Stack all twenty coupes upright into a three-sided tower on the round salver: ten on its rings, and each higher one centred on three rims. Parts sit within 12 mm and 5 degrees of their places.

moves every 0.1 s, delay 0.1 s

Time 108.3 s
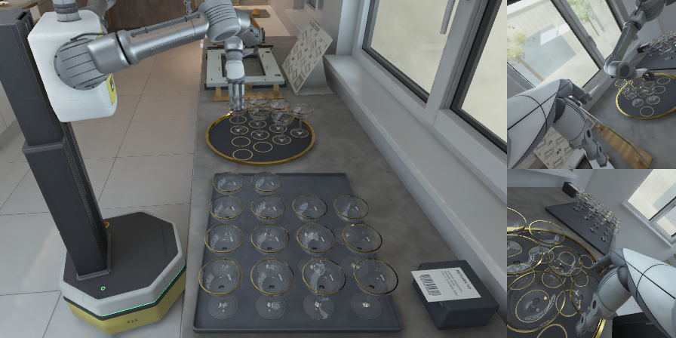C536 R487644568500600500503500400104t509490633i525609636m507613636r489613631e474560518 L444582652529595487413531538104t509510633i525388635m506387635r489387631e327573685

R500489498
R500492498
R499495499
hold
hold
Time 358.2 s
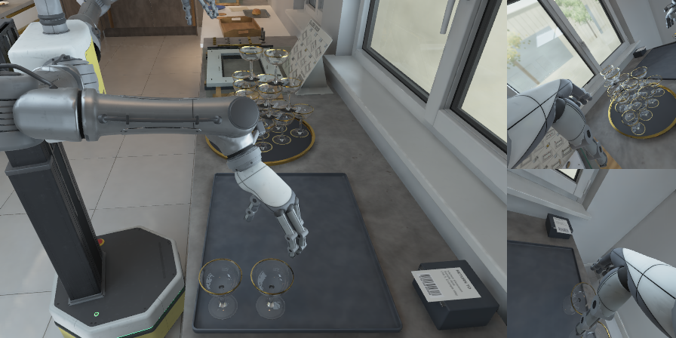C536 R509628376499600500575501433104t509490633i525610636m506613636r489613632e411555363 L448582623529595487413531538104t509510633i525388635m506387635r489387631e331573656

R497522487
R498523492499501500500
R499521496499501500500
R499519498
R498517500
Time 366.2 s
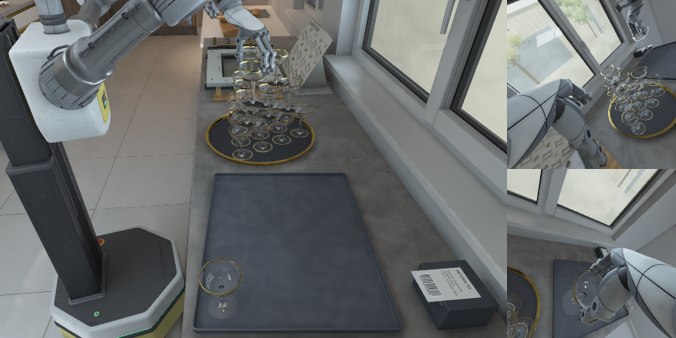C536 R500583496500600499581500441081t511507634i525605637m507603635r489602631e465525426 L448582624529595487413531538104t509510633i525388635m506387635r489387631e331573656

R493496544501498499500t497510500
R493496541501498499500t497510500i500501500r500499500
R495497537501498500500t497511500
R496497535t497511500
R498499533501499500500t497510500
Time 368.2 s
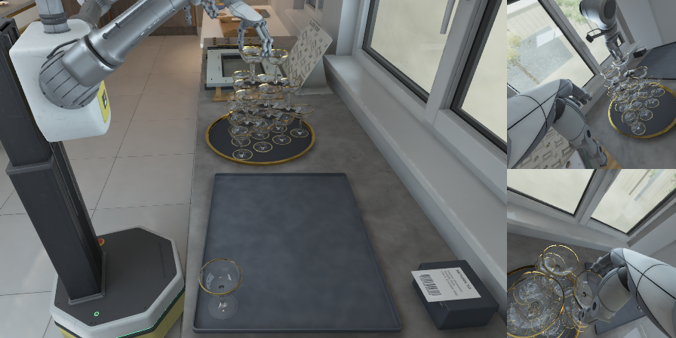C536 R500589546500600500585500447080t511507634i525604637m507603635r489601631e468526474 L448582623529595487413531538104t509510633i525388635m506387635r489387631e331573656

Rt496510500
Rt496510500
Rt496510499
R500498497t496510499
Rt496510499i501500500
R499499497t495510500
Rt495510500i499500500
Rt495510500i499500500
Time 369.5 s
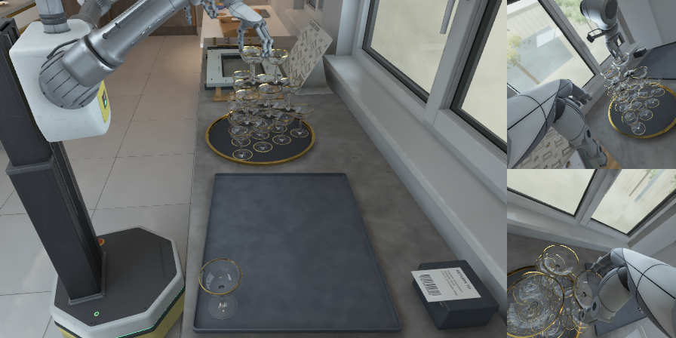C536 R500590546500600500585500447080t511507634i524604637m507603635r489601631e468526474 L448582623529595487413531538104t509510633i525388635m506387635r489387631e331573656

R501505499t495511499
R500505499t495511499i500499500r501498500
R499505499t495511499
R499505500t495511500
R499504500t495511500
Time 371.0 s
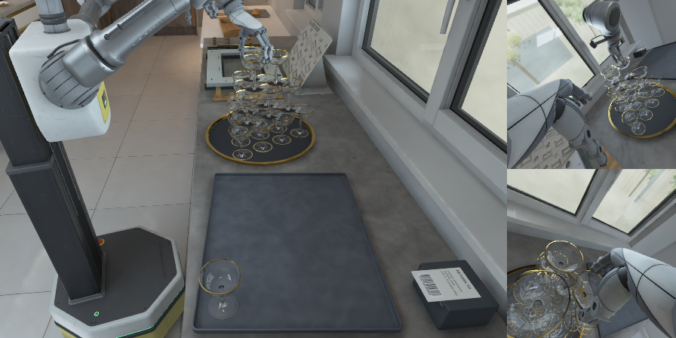C536 R501595547502600500585498447080t511507634i525603637m507602635r489600631e469529475 L448582624529595487413531538104t509510633i525388635m506387635r489387631e331573656

Rt494511499i501500500
Rt494511499
R499499498t496508500m500494500
Rt499502500i499500500m500498500r500499500
Rt500499500m500501500r500501500
Ri499501500
Ri500501500m500501500r500502500
Rt500499500i500502500m500501500
Rt499497500i500503500m500503500r500504500
Rt498490500i500504499m500507500r500507500
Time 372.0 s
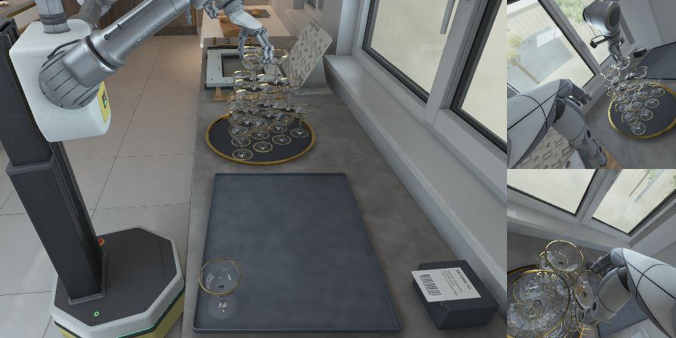C536 R501595546502600500585498447084t511505634i524605637m507604635r489602631e469529475 L448582623529595487413531538104t509510633i525388635m506387635r489387631e331573656

Rt498487500i500504499m500507500r500508500
Rt498489499i500504499m500505500r500507500
Ri500505499
hold
hold
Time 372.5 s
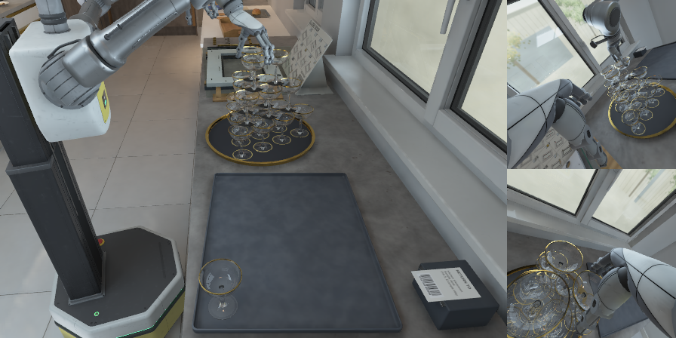C536 R501595546502600500585498447104t509490633i525611635m507612636r489613631e469529475 L448582623529595487413531538104t509510633i525388635m506387635r489387631e331573656

R499498499
R499497499
R499494498
R499492498
R499489498
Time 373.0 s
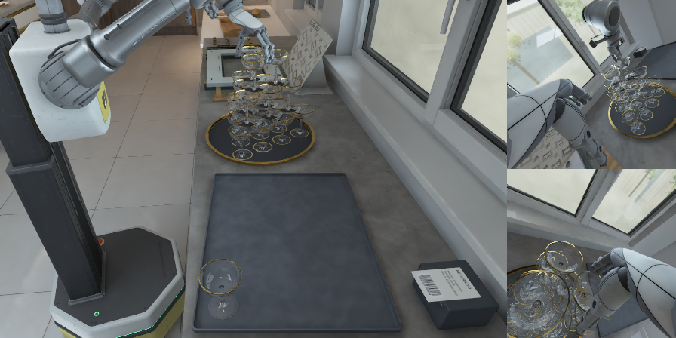C536 R501594546502600500585498447104t509489633i524612635m507613636r489613631e469528475 L448582624529595487413531538104t509510633i525388635m506387635r489387631e331573656

R499487498500500501500
R500484498
R500483499
R500485499
R499488499
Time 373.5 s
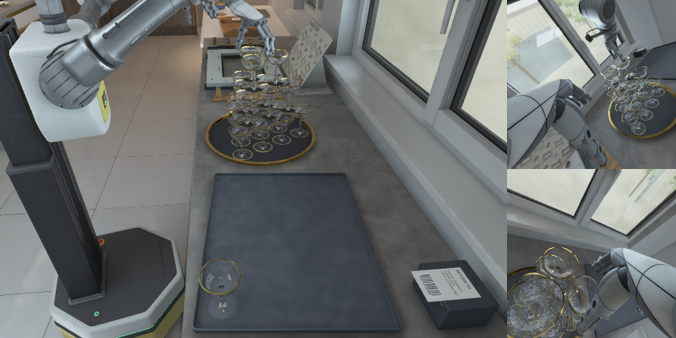C536 R501588546501600500585499447104t509489633i524612635m507613636r489613631e467526474 L448582623529595487413531538104t509510633i525388635m506387635r489387631e331573656

R498492499500500501500
R498495499
hold
hold
R499499498
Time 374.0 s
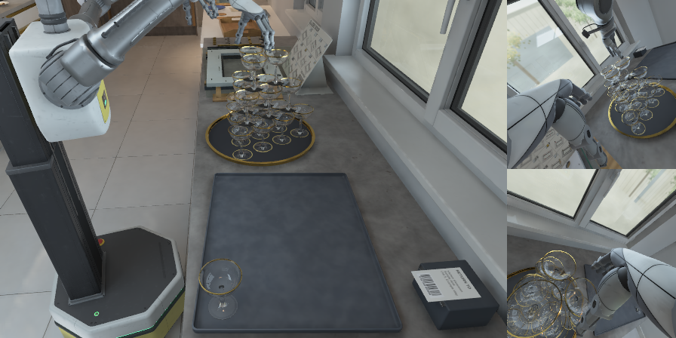C536 R501584547500600499585500447104t509489633i524612635m507613636r489613631e467525474 L448582623529595487413531538104t509510633i525388635m506387635r489387631e331573656

R498498495
R498497490
R498496483
R497496476
R497495469501501500500
R497495464
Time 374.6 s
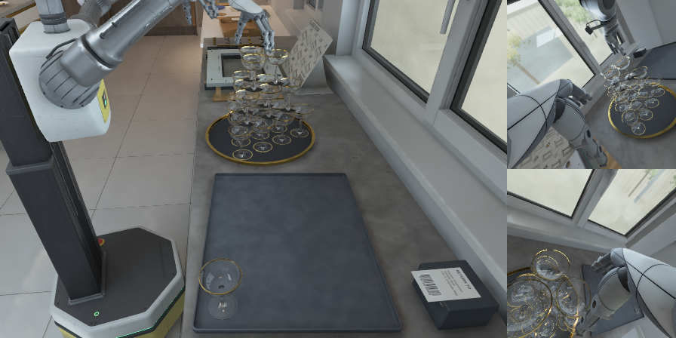C536 R500583541500600500585500447104t509489633i524612635m507613636r489613631e467523468 L448582624529595487413531538104t509510633i525388635m506387635r489387631e331573656

R496497457500501500500
R494500452499502500500
R494502449
R494504448e496500455
R494509447500502501500
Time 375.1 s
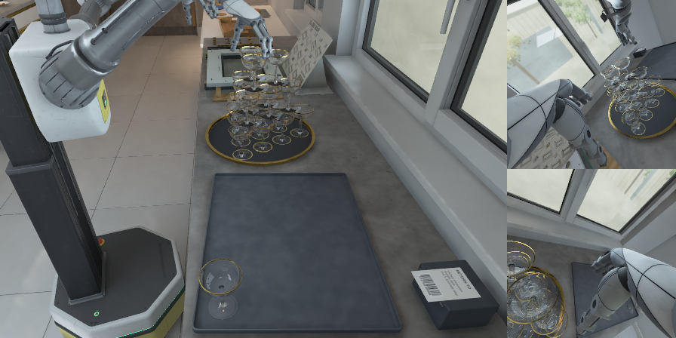C536 R498583519501600500584500446104t509489633i524612635m507613636r489613631e467521447 L448582623529595487413531538104t509510633i525388635m506387635r489387631e331573656

R494512447
R495514448
R496513450499501501500
R495513451499502500500e488509458
R493514451
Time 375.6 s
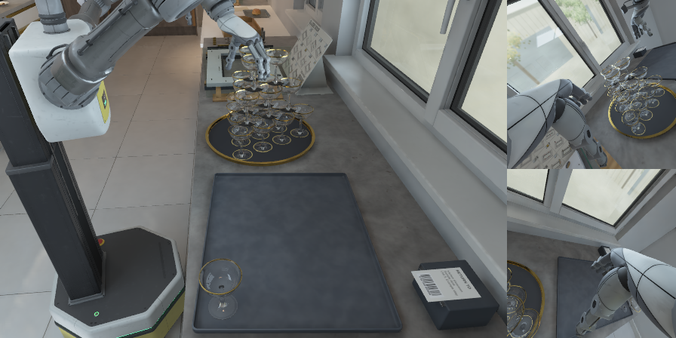C536 R495589492500600501583500444104t509489633i524612635m507613636r489613631e463525421 L448582623529595487413531538104t509510633i525388635m506387635r489387631e331573656

R493515450500502500500
R494516450
R495517450499502501500
R495518450e477517460
R496517450
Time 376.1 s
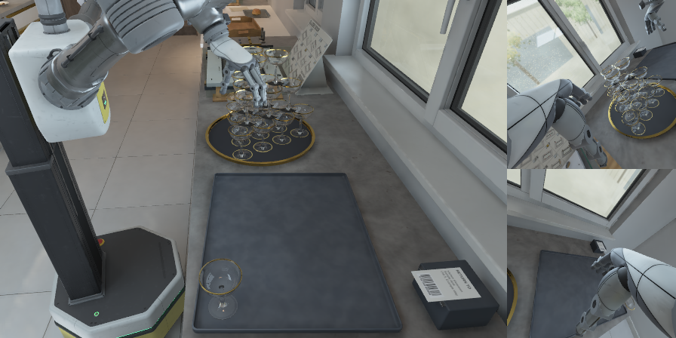C536 R492597467500600501581500442104t509489633i524612635m507613636r489613631e454532398 L448582623529595487413531538104t509510633i525388635m506387635r489387631e331574656

R495515450500501500500
R495514449500502500500
R495515449500502500500
R495516450
R495516452499502500500
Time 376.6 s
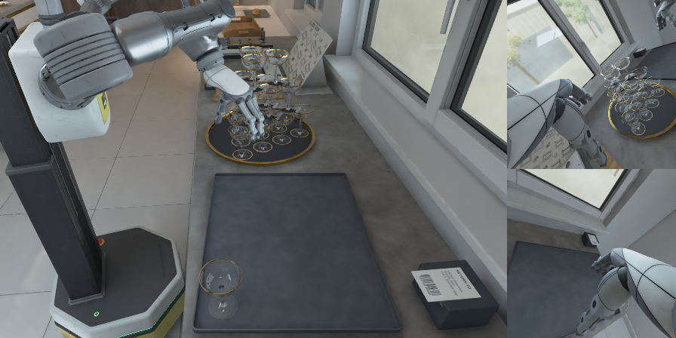C536 R490606441500600501580501440104t509489633i524612635m507613636r489613631e436544376 L448582623529595487413531538104t509510633i525388635m506387635r489387631e331574656

R495514452
R495513453500502500500
R495513452
R495514452500502499500e459522484
R495516452
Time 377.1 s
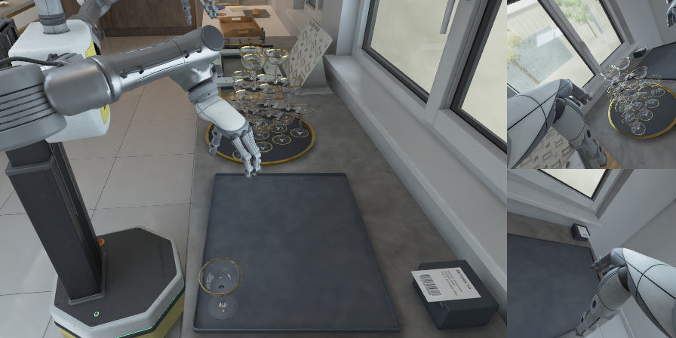C536 R488614416499600501578501438104t509489633i524612635m507613636r489613631e414556363 L448582623529595487413531538104t509510633i525388635m506387635r489387631e331573656

R495517453
R494517452499502500500e463517493
R494515453
R494515456
R495515460500501499500e475510498
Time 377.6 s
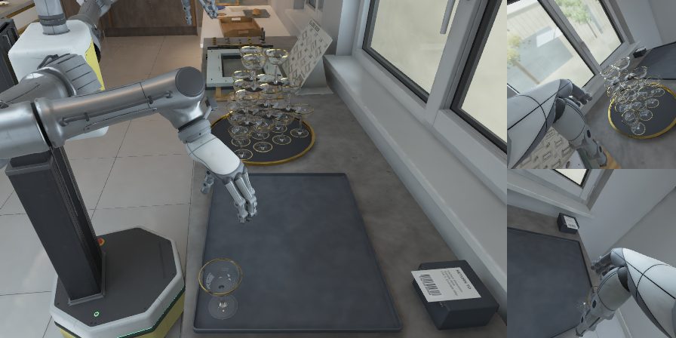C536 R486623391500600501577501436104t509489633i524612635m507613636r489613631e393566358 L448582623529595487413531538104t509510633i525388635m506387635r489387631e331573656

R495518465
R495521469500501499500
R495524474e489506501
R496523480500501500500
R497523487e501492501
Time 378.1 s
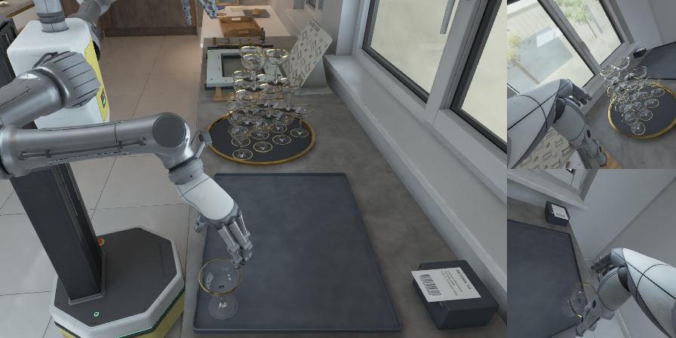C536 R483633373500600501576501435104t509489633i524612635m507613636r489613631e383569358 L448582623529595487413531538104t509510633i525388635m506387635r489387631e331573656

R498523493
R499522497
R500520500
R499517501e511491501
R499514500
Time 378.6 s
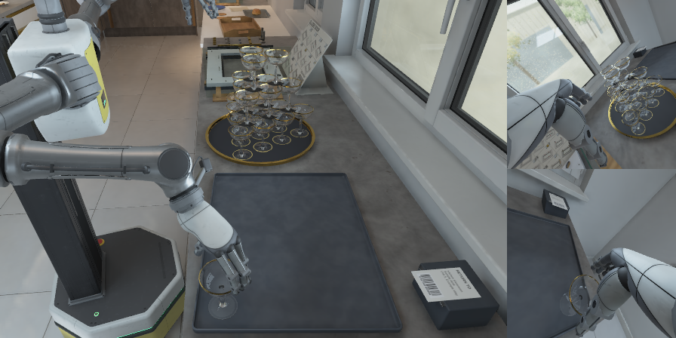C536 R483645370500600501576501435104t509489633i524612635m507613636r489613631e385567358 L448582623529595487413531538104t509510633i525388635m506387635r489387631e331573656

R499511501
R499509501
R499507501
R499504500
R499502500
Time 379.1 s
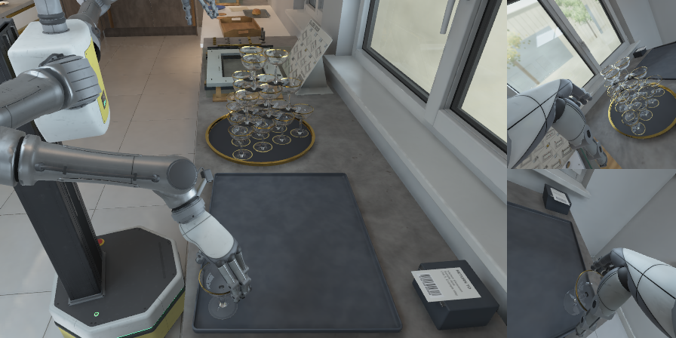C536 R483651370500600501576501435104t509489633i524612635m507613636r489613631e389564358 L448582623529595487413531538104t509510633i525388635m506387635r489387631e331573656

hold
hold
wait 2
R499499501
R499499502
hold
